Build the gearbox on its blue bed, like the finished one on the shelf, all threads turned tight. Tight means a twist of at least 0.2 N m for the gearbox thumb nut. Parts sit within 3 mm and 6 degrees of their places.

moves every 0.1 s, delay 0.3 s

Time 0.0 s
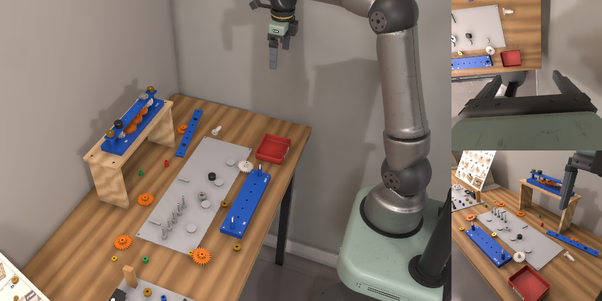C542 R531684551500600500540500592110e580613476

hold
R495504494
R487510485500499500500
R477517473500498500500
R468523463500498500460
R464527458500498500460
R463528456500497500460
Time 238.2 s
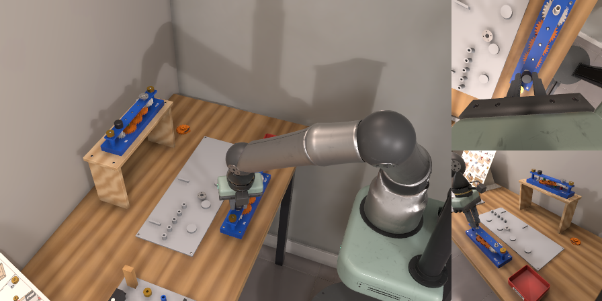C542 R497740454497597522599500512023e559631397

R500501502
R500501503
R499501504
R499501504
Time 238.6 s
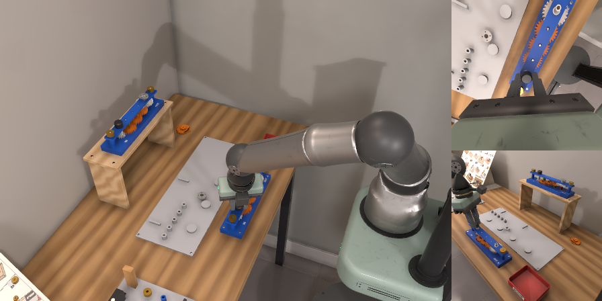C542 R497741454497597522599500512023e558631397

R500501504496500499500
R500502503491500499500
R500502502488500498500
R501502501488500498500
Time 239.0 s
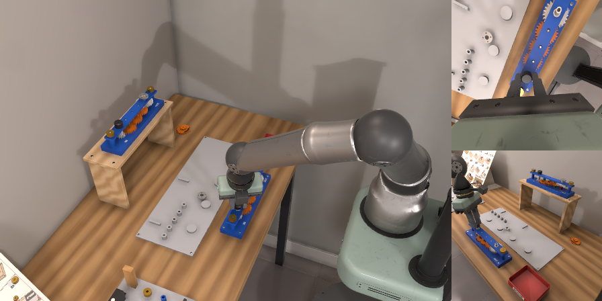C542 R497741455497598522599500512023e557631398

R501502500492500499500
R501502498495500499500
hold
R500501499499500500500
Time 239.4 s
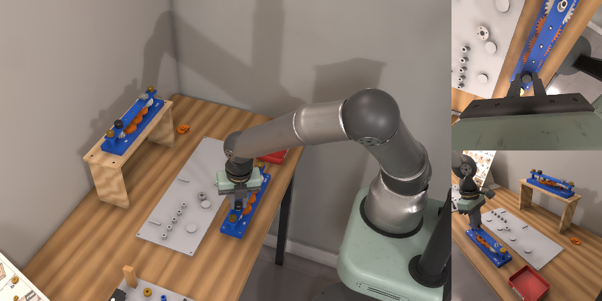C542 R497742455499600503599500512023e553626411

hold
R500500500
hold
R500502500
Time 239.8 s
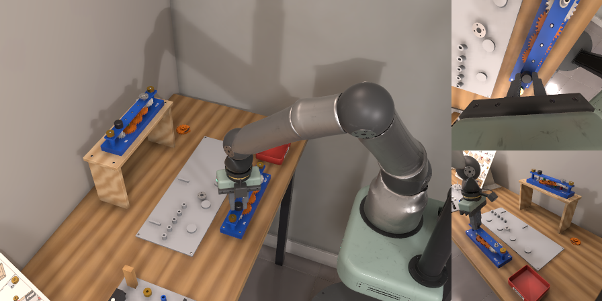C542 R497742455500600500599500512023e553626411

R500505500
R500507500
R500507500e495505497
R500508500
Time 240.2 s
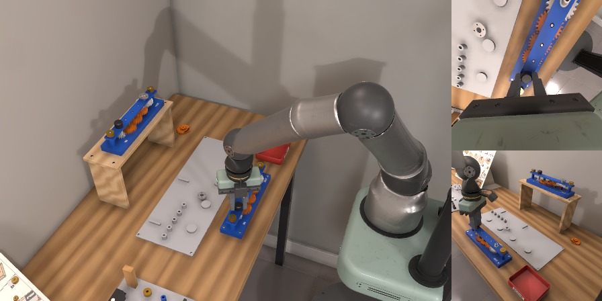C542 R497743455500600500599500512023e552627412

hold
hold
R501504500
R501501500500500500510
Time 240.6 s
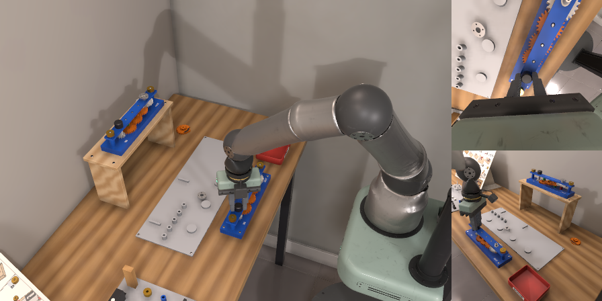C542 R497743455500600500599500512023e551627411

R501500500500500500509
R500500500
hold
R500499500
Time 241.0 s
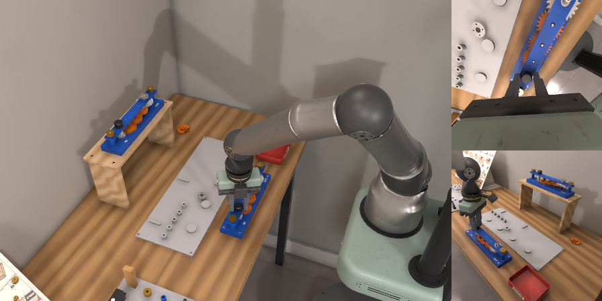C542 R497744455500600500599500512032e552627411

R500493500
R498485501
R491479507
R481479516
R468496526
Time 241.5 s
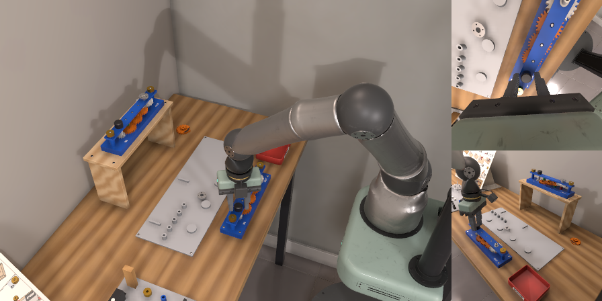C542 R497742455499600500599500512032e553626411

R458516533500500499506e452530512
R456527535e448537516
R461528532e456535519
R473525523e469527516
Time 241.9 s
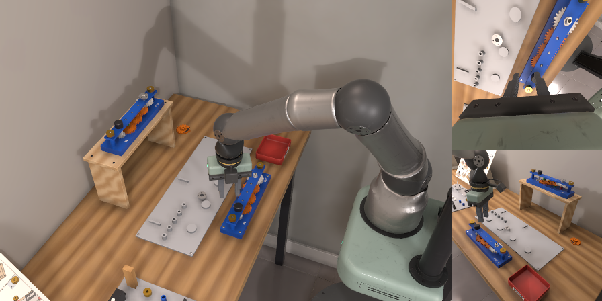C542 R486737464500600500599500512034e542632416

R484522513e481518510
R493512505
hold
R500500500
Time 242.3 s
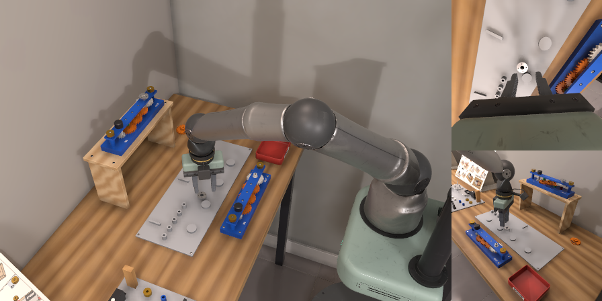C542 R472748476501600500599499512038e527644422

hold
hold
hold
hold
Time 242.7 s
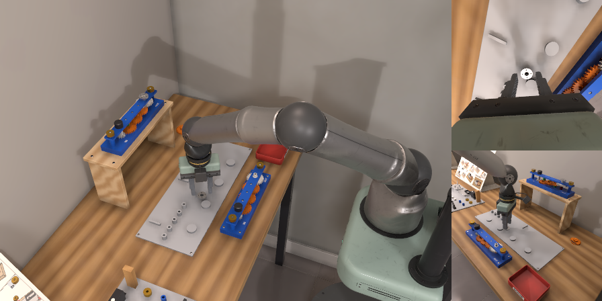C542 R471750476500600500599500512038e527645423

R500504500
R500509500
R500511501
R500511500
R500507499
hold
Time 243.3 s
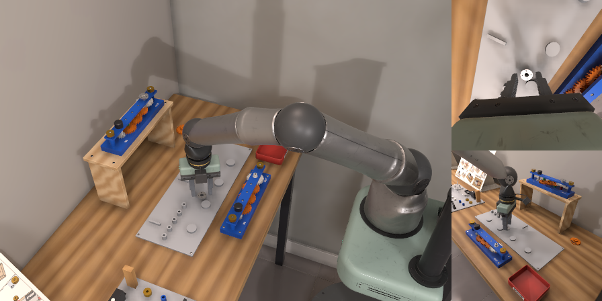C542 R471753477500600500599500512038e526646423

hold
R500500501500500500462
hold
hold
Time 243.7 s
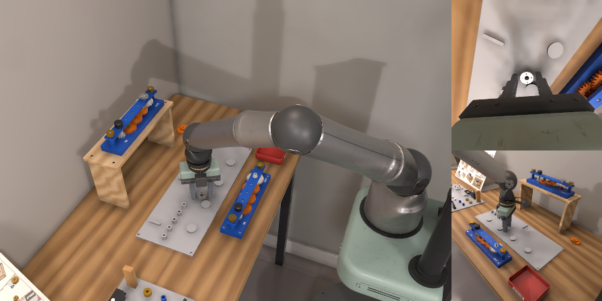C542 R471755476500600500599500512038e525647423

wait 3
R500497500
R502492500
R514484503502500501500
R528477506505500501500
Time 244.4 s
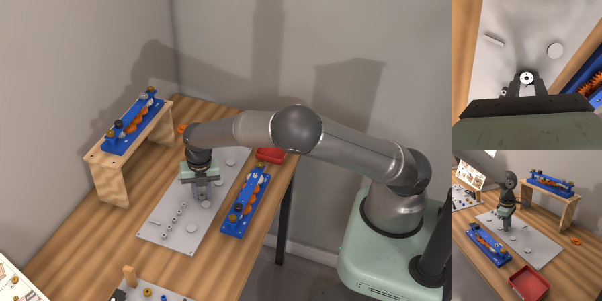C542 R471755477500600500599500512027e525647423

R542475509507500501500e530472486
R552477512508500500500e535471485
R557478514509500500500e539471487
R556481514510500500500
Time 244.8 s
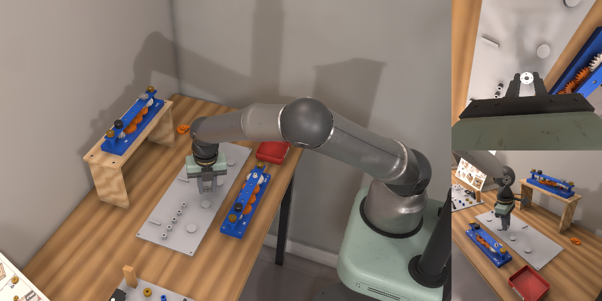C542 R477749478499600504599501512027e531641422

R547490511508500500500
R536500508506500500500
R520505505504500500500
R506505502
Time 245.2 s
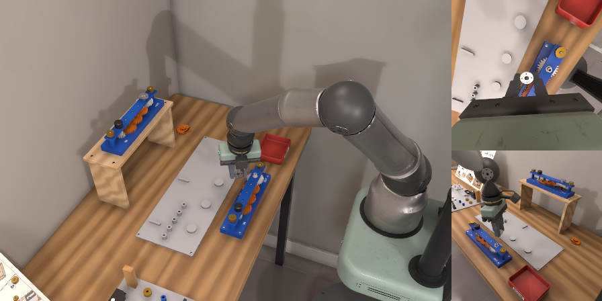C542 R504739484497598518599501512027e551626416

R500504501
hold
hold
hold
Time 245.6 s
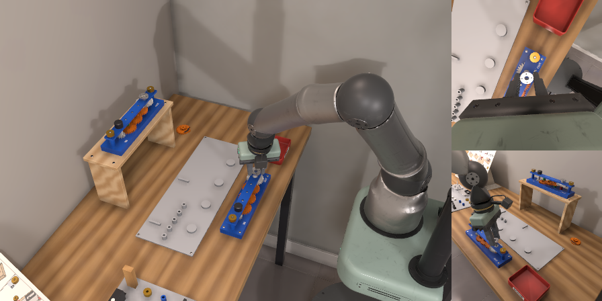C542 R511740486497597523599500512027e552625416

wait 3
R501500499
hold
R500501499
R500502500
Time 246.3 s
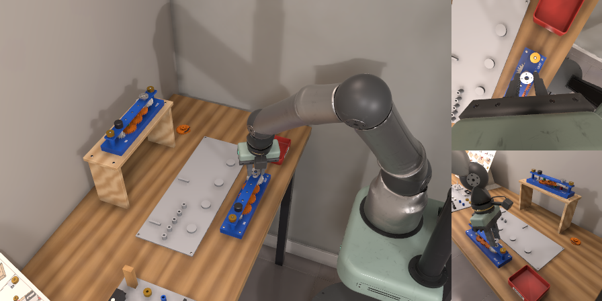C542 R511740486497597523599500512027e552625416

R500502500
R500502501
R500501502
R500500503
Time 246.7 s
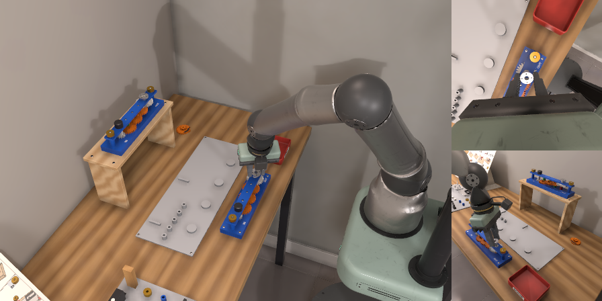C542 R511741485497597523599500512027e552625416

R499500503
R499501503499500499500
R500501502495500499500
R500501502491500499500
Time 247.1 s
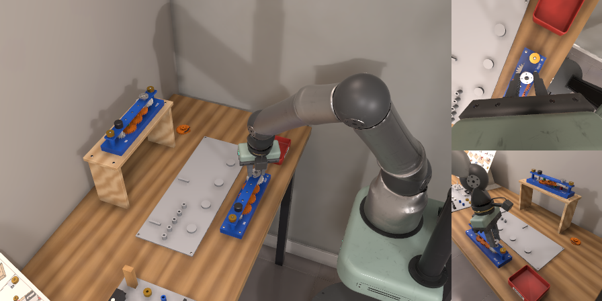C542 R511741486497597523599500512027e552625417

R500502502488500499500
R500503500488500498500
R500503499491500499500
R501504498494500499500
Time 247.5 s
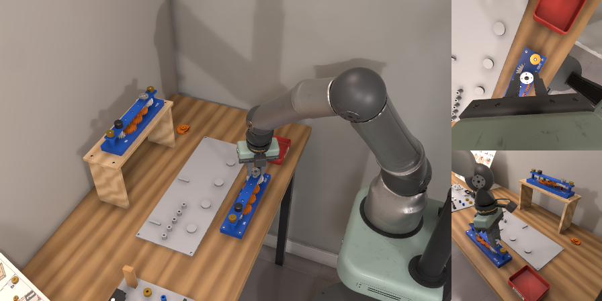C542 R511741487498599515599500512027e551624422

hold
hold
hold
R500499499
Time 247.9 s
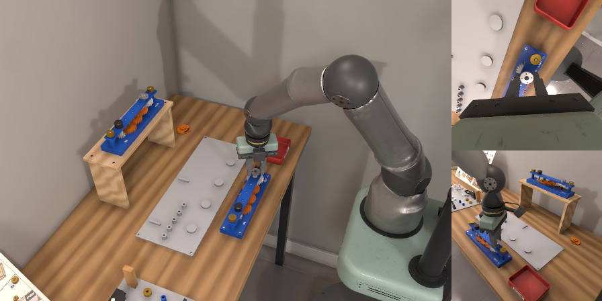C542 R511741486499600501599501512027e549623429

R501495499
R500495500
hold
hold
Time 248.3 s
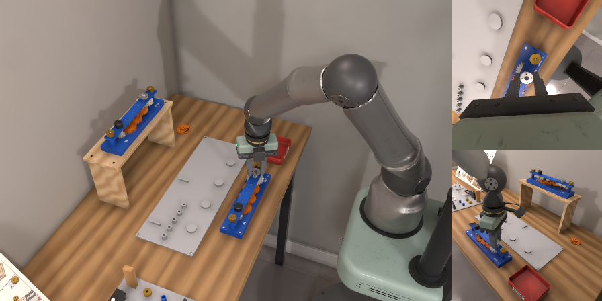C542 R511741486500600500599500512027e549623429

hold
hold
hold
hold
R500500500504500501500
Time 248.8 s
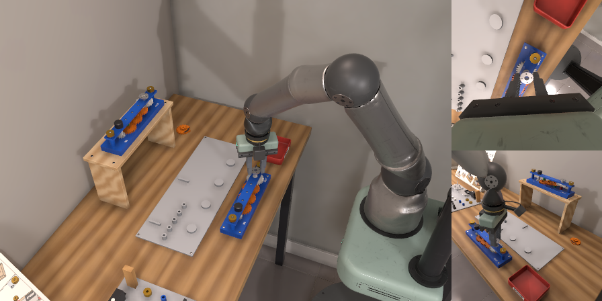C542 R511740486500600500599500512027e550622429

R500501499509500501500
R500501498511500501500
R500501499510500501500e504504477
R500500499510500501500
R500500498509500501500
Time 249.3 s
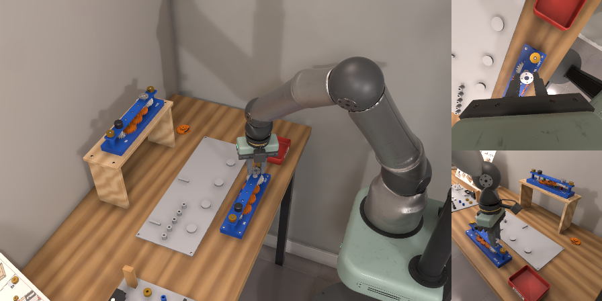C542 R511740486499599511599500512027e551623424

R500500499
R500500500502500500500
hold
hold
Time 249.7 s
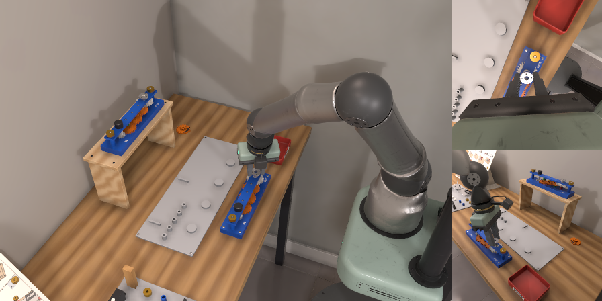C542 R511740485497597522599500513027e553624417

hold
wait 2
R501502500
R501503500499500500500
R501503500
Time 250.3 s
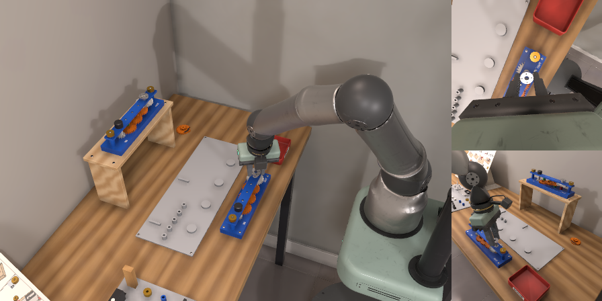C542 R511740485497597523599500512027e553625415

R500502501
R500501502
R499500503
R499500503
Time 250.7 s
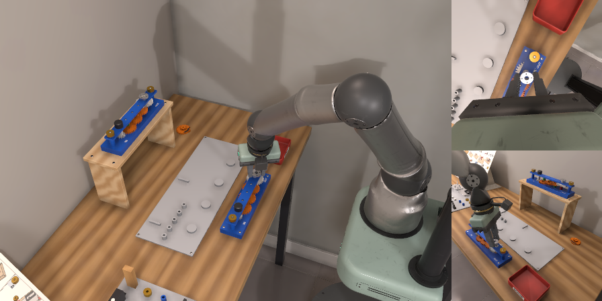C542 R511741485497597522599500512027e552625416

R500501503
R500501503495500500500
R500501503490500499500
R500502502488500498500
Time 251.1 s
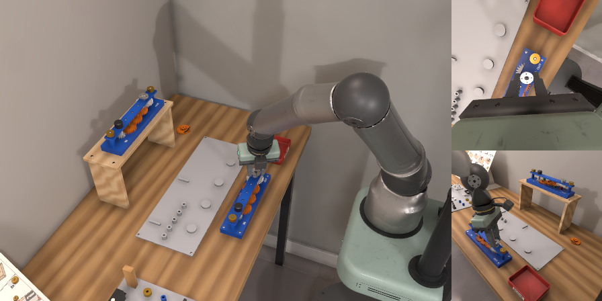C542 R511741486497597522599500513027e552625417

R501502500489500498500
R501503499491500499500
R500504498494500499500
R500504498497500499500
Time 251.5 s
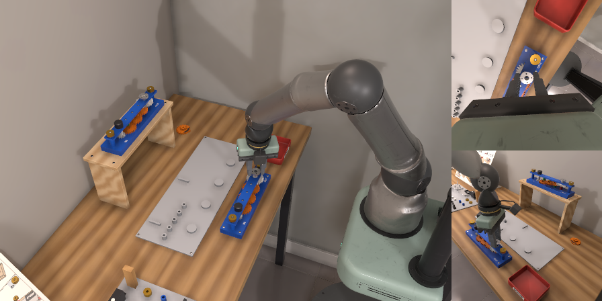C542 R511741487499600508599500513027e550623425

hold
hold
R501500500
R501495500
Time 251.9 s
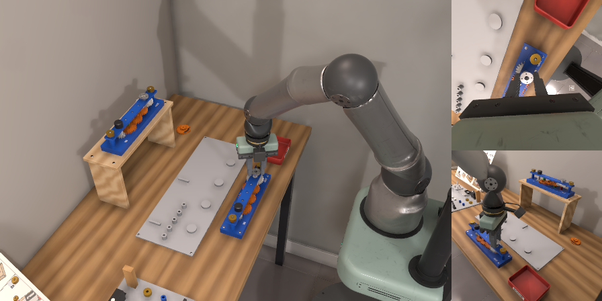C542 R511741486500600500599500513027e549623430

R500495500
hold
hold
hold
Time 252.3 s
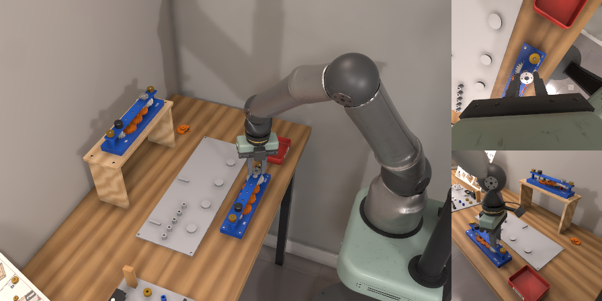C542 R511740486500600500599500513027e550622430

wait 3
R500496500
R498494501
R486498509
R472505519
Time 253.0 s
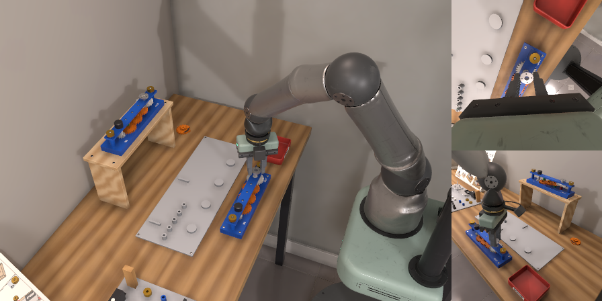C542 R511740486500600500599500513027e550622430

R461516527e458528512
R458526529e454536517
R465531524e461534519
R476529517
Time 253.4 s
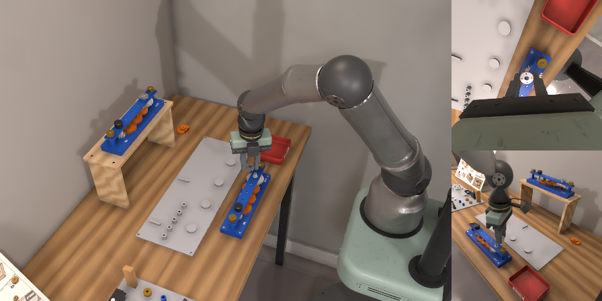C542 R505740490500600500599500513027e545625431

R487519508
R495509502
hold
hold
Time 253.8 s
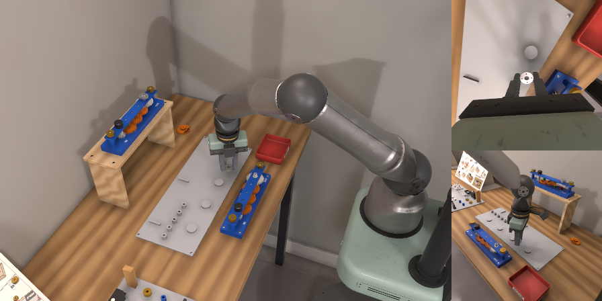C542 R490752501501600500599499513027e528640439

hold
R500501500
R500503501
R500504501
R500503500
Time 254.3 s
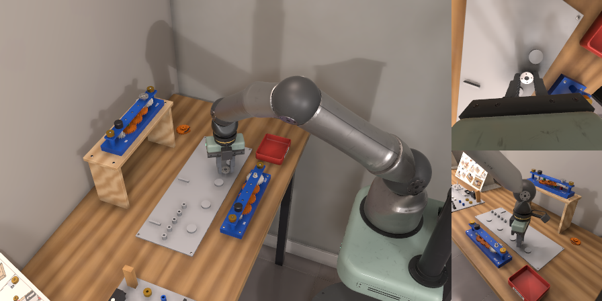C542 R489754502500600500599500513027e526641439

R500502499
hold
R500501500500500500510
R500501500500500500509
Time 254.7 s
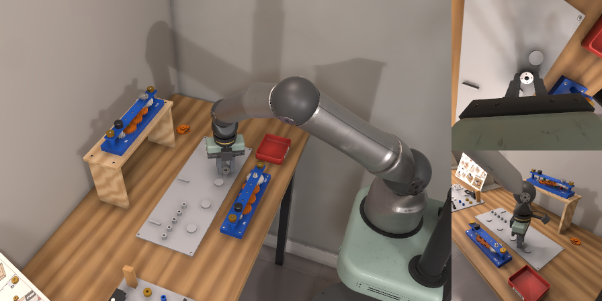C542 R489755502500600500599500513027e526642440

hold
hold
hold
hold
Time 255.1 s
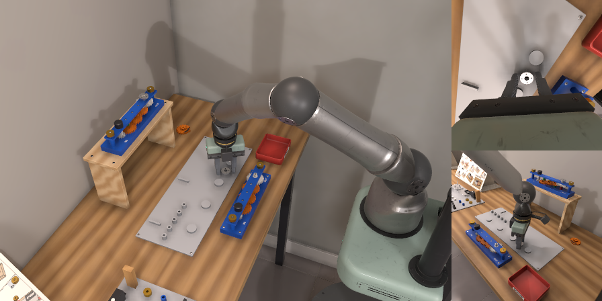C542 R489756502500600500599500513036e526642440

R500492500
R500485500
R500482500
R500484500
R500495500
R500506500
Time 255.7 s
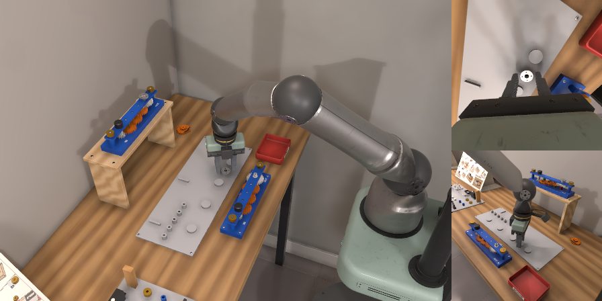C542 R489751502500600500599500513036e528639439

R500507501
hold
R500500500
hold
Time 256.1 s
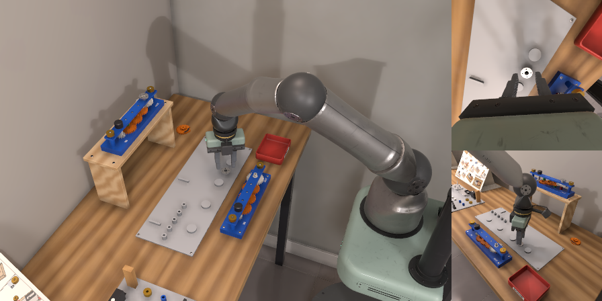C542 R489750502500600500599500513036e528639439

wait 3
R500504500500500500503
R500509500
R500512500
R500511500
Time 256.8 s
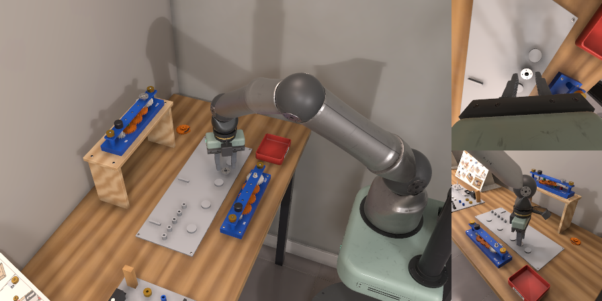C542 R489750502500600500599500513036e528639439

R500507500
hold
hold
R500500500500500500461
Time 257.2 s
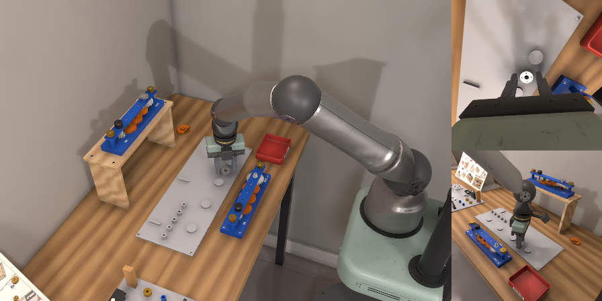C542 R489755502500600500599500513039e526641440

hold
hold
hold
hold
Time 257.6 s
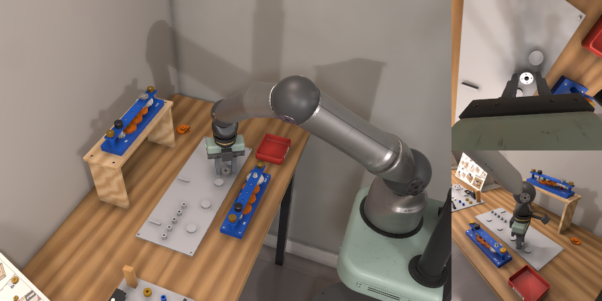C542 R489755502500600500599500513027e526641440

hold
R500496500
R502491498e504497494
R511481492503500500500
R522473484507500501500
R533469476510501501500
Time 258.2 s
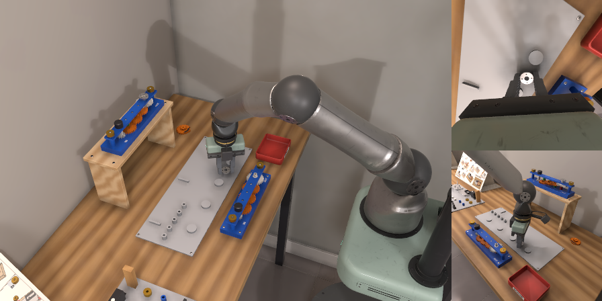C542 R489754502500600500599500513027e526641440

R539472472511501501500
R537482473511500501500e543478460
R531493478510500500500
R518501487506501500500
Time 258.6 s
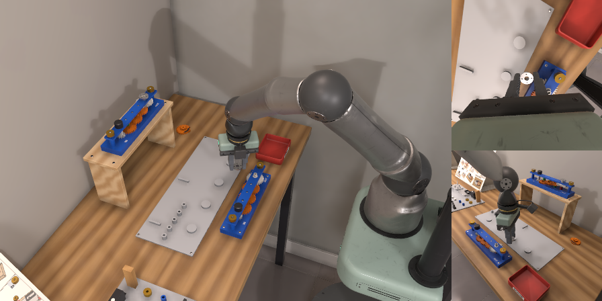C542 R500742494498599512599500512027e538631429

R507505496
hold
hold
hold
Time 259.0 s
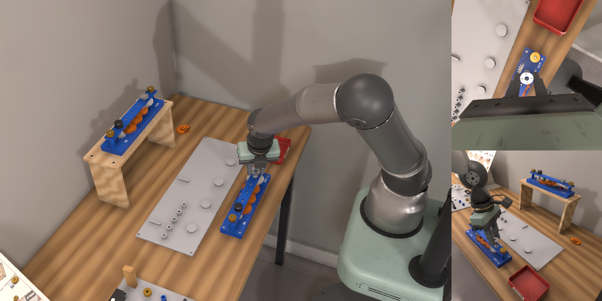C542 R511740486497597523599501512027e553624416

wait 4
R500501499
hold
R501501499
R501501500
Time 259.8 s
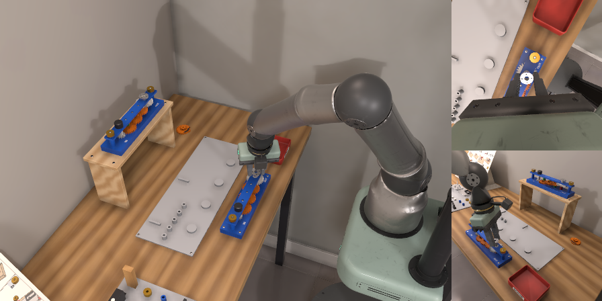C542 R511740486497597523599500511027e552625416

R500502501
hold
R499501501
R500501502
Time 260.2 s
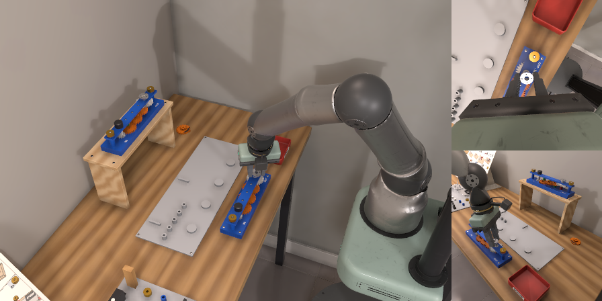C542 R511741485497597523599500511027e552625416

R500501503
R500500503499500500500
R500501503495500499500
R500501501490500498500
